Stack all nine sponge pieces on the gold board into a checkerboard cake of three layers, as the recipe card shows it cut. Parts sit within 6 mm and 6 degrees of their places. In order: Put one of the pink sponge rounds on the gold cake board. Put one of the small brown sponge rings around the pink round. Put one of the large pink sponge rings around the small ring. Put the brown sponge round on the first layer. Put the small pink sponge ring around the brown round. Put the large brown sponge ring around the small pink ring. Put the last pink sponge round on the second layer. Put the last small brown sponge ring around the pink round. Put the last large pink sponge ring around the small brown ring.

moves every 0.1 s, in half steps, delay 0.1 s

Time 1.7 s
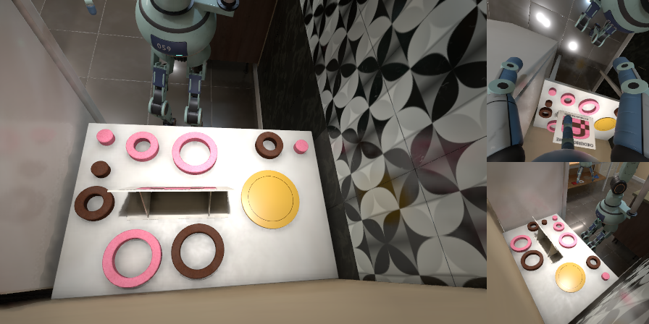C565 R416618416500600500599500488142t500418647i571541647m429541647e465532485

hold
B503501501
B512505505
B523511509
B534516513
B543521517
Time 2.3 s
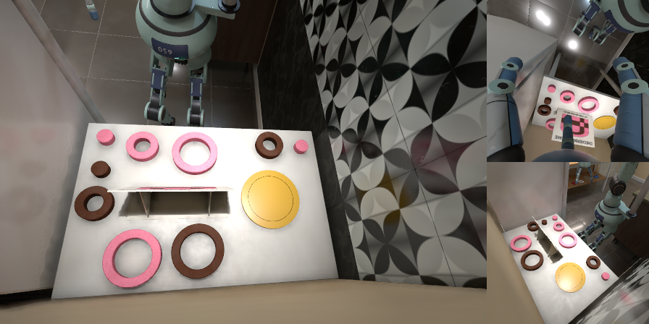C565 R418618412500600499599500489142t500418647i571541647m429541647e466532480

B550524520
B555526522
B557527523
B555527523
B553526522
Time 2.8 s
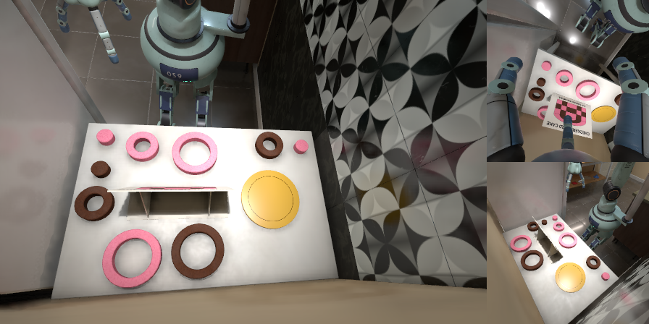C565 R436618376500600500600500498142t500418647i571541647m429541647e476532452

B548524520
B541520517
B533515513
B523510509
B511505504
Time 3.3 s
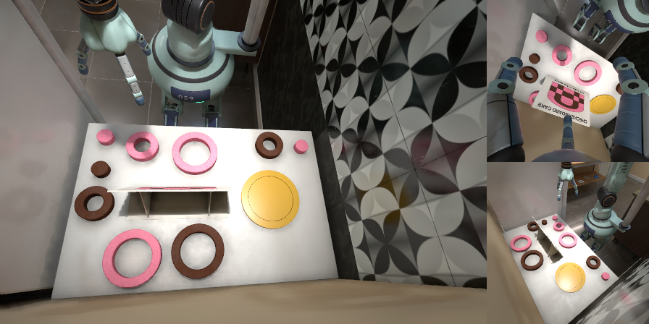C565 R451618350500600500600500505142t500418647i571541647m429541647e488532427

hold
hold
hold
hold
hold
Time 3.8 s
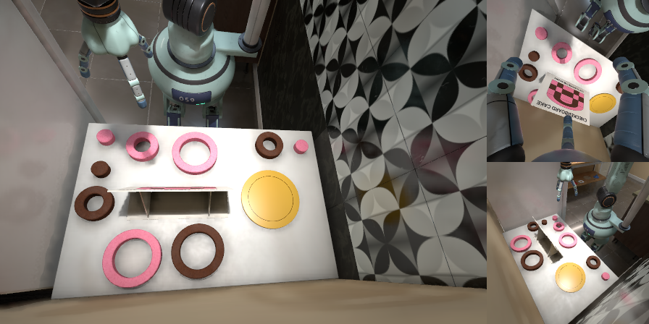C565 R452618350500600500600500505142t500418647i571541647m429541647e489532425

hold
hold
R498504500t500502500i499500500m501500500
R494508500500502500500t500507502i491495503m509495503
R488516500500504500500t500504500i496498500m504498500
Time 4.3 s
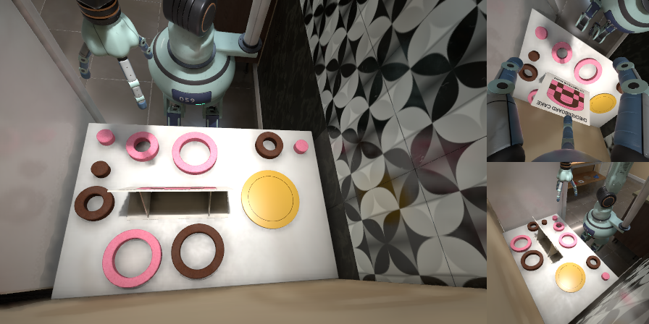C565 R452618349500600500600500505142t500419647i571541647m429541647e489532424

R482522499500504500500t500503499i497498499m503498499
R474530499500506500500t500502499i500500498m500500498
R468536501500506500500t500508499i498499499m502499499
R462544501500508500500t500503500i496498500m504498500
R460550501500510502500t500508500i496497500m504497500
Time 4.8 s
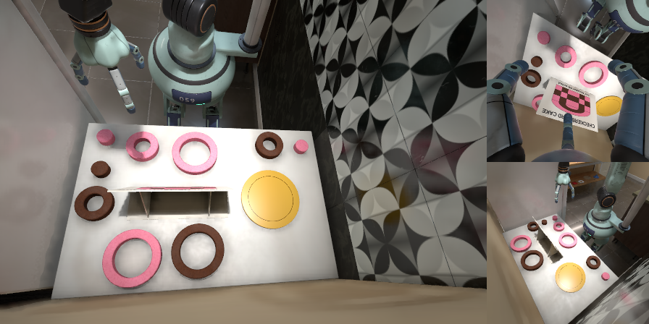C565 R446625349501600500600499500132t500427647i564537647m436537647e487532419

R458550501500510502500t500502500i496497500m504497500
R458552501500510502500t500507500i492495500m508495500
R456552501500510500500t500502501i492495501m508495501
R456550501498510500500t500512501i481489501m519489501
R458550501498512502500t500505500i496498500m504498500
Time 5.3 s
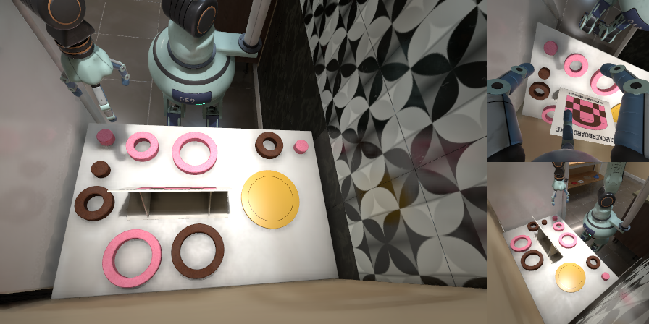C565 R435639350501600500600499491112t500435647i555532647m445532647e481533408

R458552501500512502500t500507499i498499499m502499499
R460552501500510502500i500500499m500500499
R462552501500510502500t500502500i488493499m512493499
R466554501500512502500t500501500i497498500m503498500
R468556499500510502500t500504500i496498500m504498500
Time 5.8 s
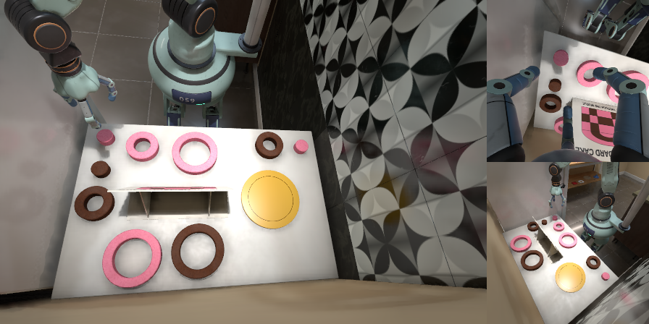C565 R423654350500600500598500480091t500444647i545526647m455526647e471536397

R472558501500510500500
R478562501500510500500t500509500i498499500m503499500
R486558500500508502500t500506500i490494499m510494499
R494550500500506502500t500503500i498499500m501499500
R498542500498506500500t500508499i491495499m509495499
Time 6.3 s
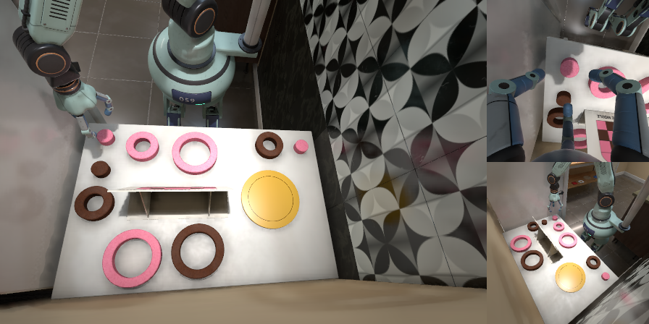C565 R416670350500600500596500471076t500452647i539522647m461522647e460541387

R498532500498506500500t500502500i504502500m496502500
R498522502i504502500
R498514502
R500506500500502500500
hold
